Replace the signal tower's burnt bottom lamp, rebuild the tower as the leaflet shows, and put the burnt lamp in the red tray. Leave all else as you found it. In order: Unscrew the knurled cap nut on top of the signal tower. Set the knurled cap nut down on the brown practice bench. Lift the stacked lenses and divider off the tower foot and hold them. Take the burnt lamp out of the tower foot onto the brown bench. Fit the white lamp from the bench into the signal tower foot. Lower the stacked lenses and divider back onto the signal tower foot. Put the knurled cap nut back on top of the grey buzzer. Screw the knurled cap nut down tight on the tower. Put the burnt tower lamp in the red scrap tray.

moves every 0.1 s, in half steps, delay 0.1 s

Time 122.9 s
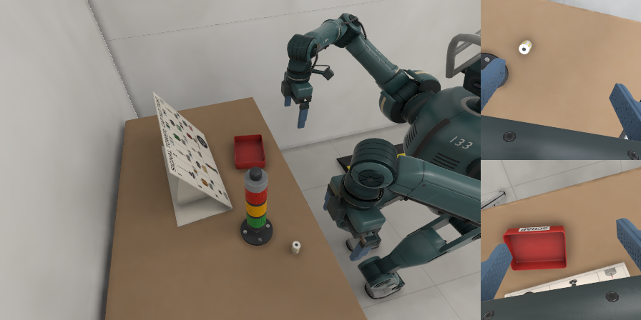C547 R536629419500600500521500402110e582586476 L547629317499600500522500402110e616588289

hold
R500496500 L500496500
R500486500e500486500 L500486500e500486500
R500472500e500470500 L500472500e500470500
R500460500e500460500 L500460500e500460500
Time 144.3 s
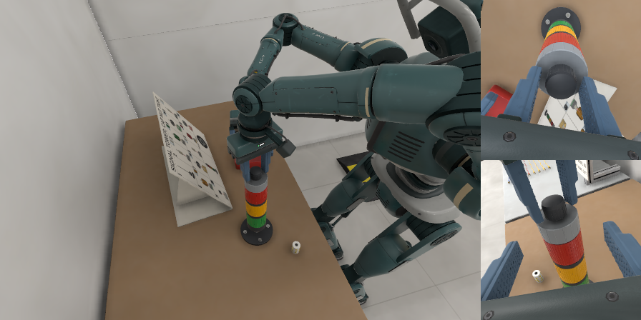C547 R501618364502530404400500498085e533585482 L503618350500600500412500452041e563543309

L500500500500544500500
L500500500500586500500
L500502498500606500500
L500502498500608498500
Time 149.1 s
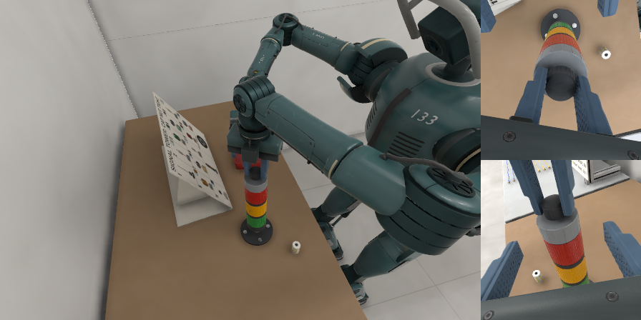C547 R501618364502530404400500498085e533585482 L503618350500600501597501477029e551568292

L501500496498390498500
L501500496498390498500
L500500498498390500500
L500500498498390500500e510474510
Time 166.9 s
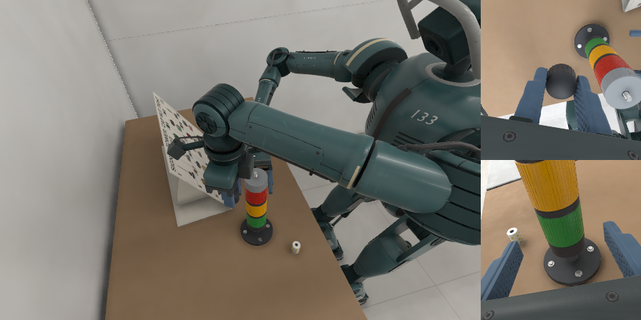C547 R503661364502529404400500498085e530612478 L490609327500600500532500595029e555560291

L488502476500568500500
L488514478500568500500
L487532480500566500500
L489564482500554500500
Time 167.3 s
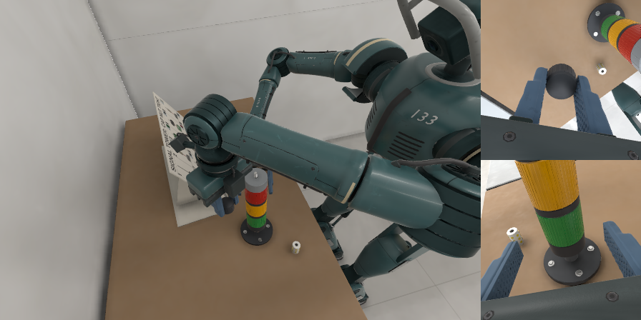C547 R503661364502529404400500498085e530612478 L487611321500600500575500566029e554564289

L492590486500540500500
L497604493502522500500e493540481
L500608498502508500500
L500606500500502502500
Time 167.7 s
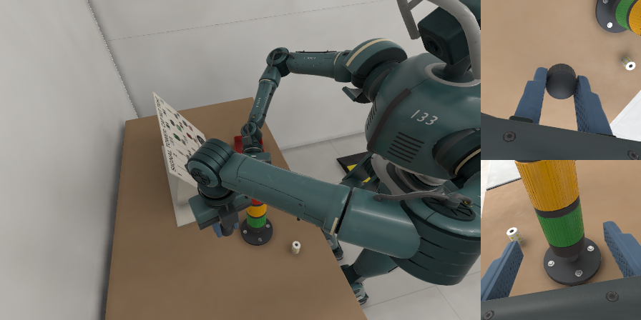C547 R503661364502530404400500498085e530612478 L485631319500600500589500545029e552573285

L500606500
L500606500
L502608500
L502606500500500500500
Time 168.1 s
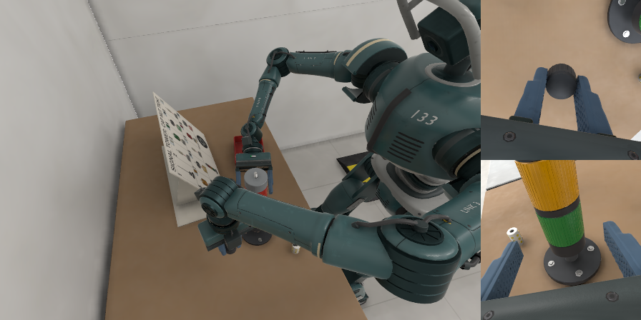C547 R503661364502530404400500498085e530612478 L485654319500600500589500545029e550583283

L500602500
L500594500
L500584500
L500564500
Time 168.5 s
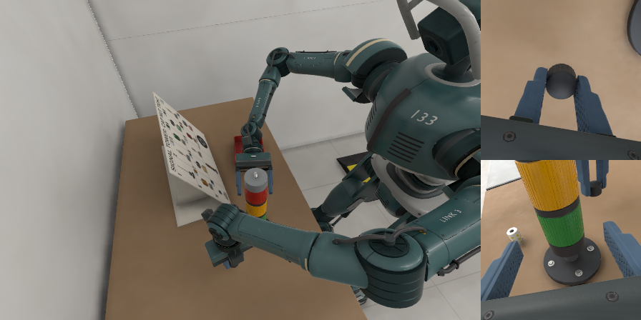C547 R503661364502530404400500498085e530612478 L485676319500600500589500545029e548595285

L500544500
L502522500
L500506500
hold
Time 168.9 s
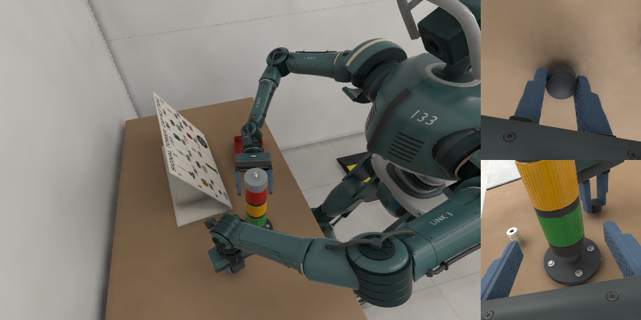C547 R503661364502530404400500498085e530612478 L485684319500600500589500545029e547601287

L500500500
hold
L500504500
L500508500
L500510500
L500510500
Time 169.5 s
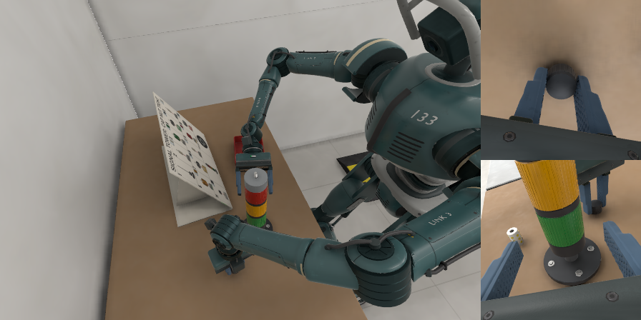C547 R503661364502530404400500498085e530612478 L485686319500600500589500545029e547602287

L500510500
L500510500e497500506
L500500500
hold
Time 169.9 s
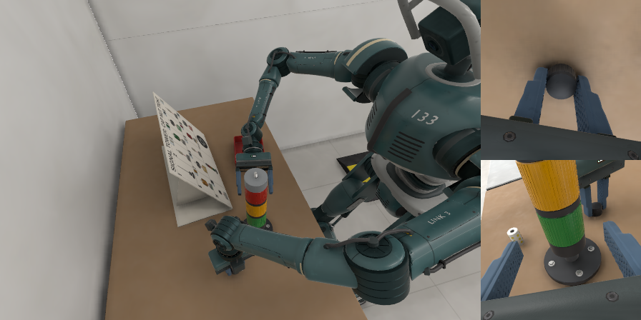C547 R503661364502529404400500498085e530612478 L485687319500600500589500545029e547603288

hold
hold
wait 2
R501500484500500500490 L502500500500500500521
R502500466
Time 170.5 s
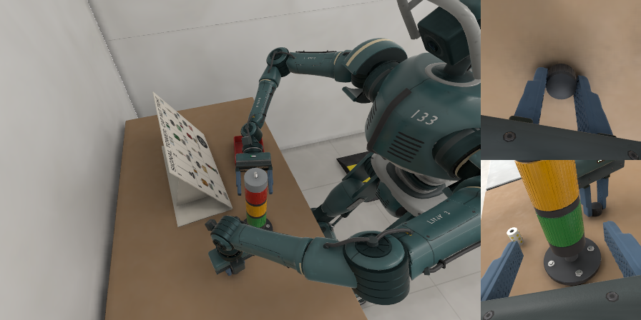C547 R503661364502529404400500498085e530612478 L485687319500600500589500545029e547602288

R502500452
R501500447 L500498500
R501500445 L500484500
R501500447 L500468500
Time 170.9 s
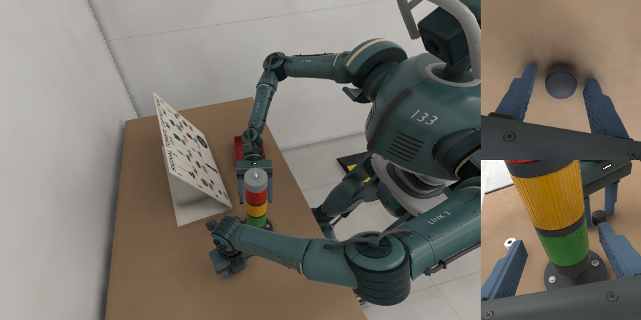C547 R503661355502529404400500498075e526614472 L485687319500600500589500545050e547602287

R501500456 L500450500
R502500464 L498440500
R501500480 L498448500
L500464500
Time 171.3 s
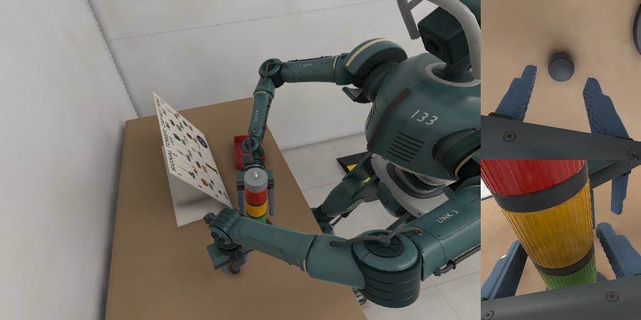C547 R503661345502529404400500498075e522616464 L485677319500600500589500545050e548596285

L500482500
hold
L500500500
hold
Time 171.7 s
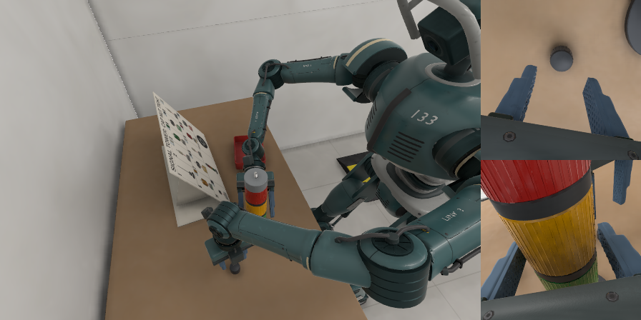C547 R503661344502529404400500498075e522616463 L485672319500600500589500545050e548594284

R500500500500500500474
hold
R498500500
hold
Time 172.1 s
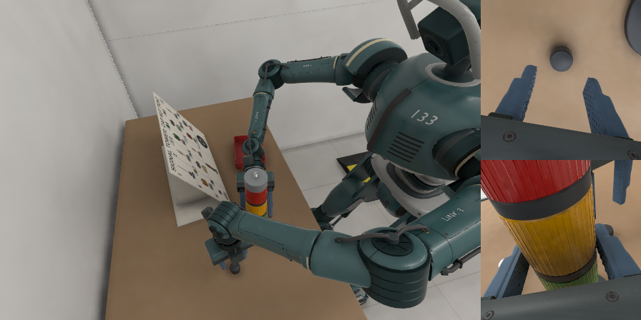C547 R503661344502529404400500498060e522616463 L485672319500600500589500545050e548594285

hold
hold
R500500500500500500492
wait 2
R500494500 L504498503506500503500
R500484500 L509498508511500506500
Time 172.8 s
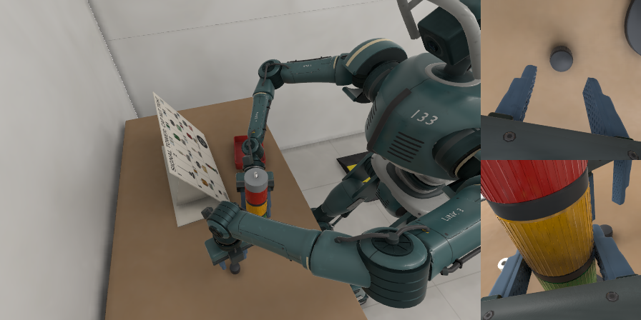C547 R503661344502529404400500498057e522616463 L486672319500600501589500545050e548594285

R500470500 L516494511519500509500
R500462500 L522492516524500512500
R500454500 L524492516528500513500
R500450500 L525492518530500515500
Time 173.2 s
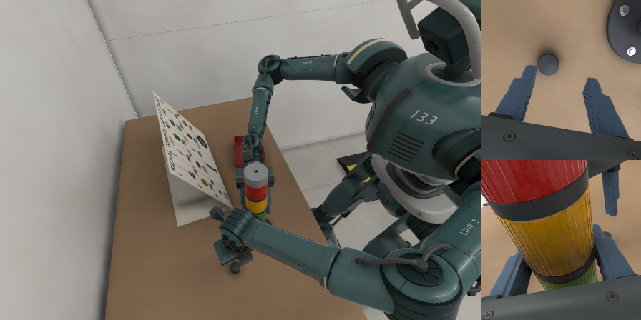C547 R503654344502529404400500498057e521612464 L489671322492598516589500545050e553593276

R500450500 L525490518532500516500
R500450500 L527488519532500516500
R502450500 L527488519532500516500
R500450500 L527488519532500516500
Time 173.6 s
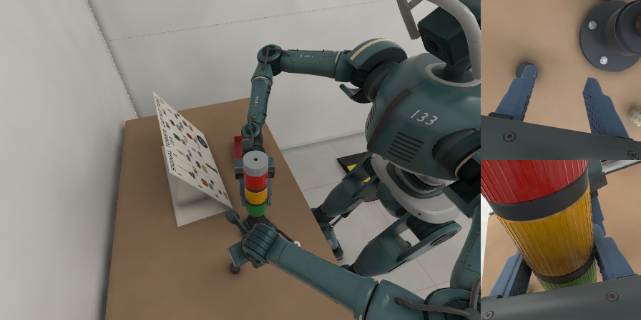C547 R503644344502529404400500498057e520603465 L495668326481590538589500545050e563597264

R500452500 L525488518532500516500
R500450500 L527488519532500516500
R500450500 L527488519530500515500
R500450502 L528486517530500515500
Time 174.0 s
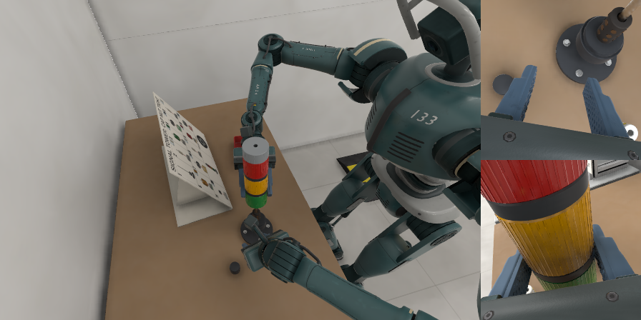C547 R503633344502529404400500498057e521595465 L501666330471576558589500545050e574603255

R500450502e506452501 L528486517532500516500
R500454500 L528486517532500516500
R500460500 L526486517528502513500
R502470500 L522488514526500513500
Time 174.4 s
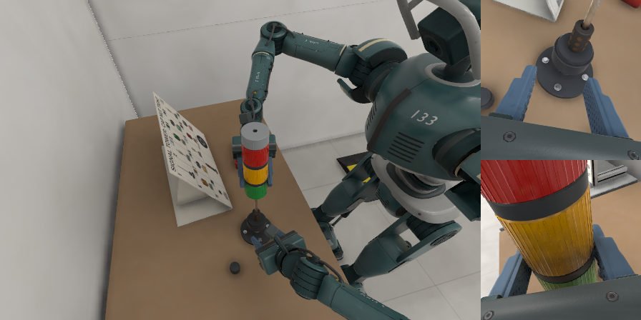C547 R503623344502529404400500498057e522585466 L507662334463556574589500545050e585611250

R500482500 L517492509521500510500
R500492500 L513494506513500506500
hold
hold
